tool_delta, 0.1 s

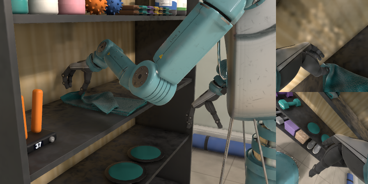R 249 393 1011, 15 99 -8, -87 17 46, 96, tips 15 -12 123, 21 106 124, 4 106 125. L -234 255 1032, -32 93 17, 82 37 -44, 42, tips 15 -18 124, 21 -76 125, 4 -74 125. Camera 1001, 0 25 97, 100 0 0

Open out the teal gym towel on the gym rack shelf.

L499500495500500500499t500499500i500501501m500498500
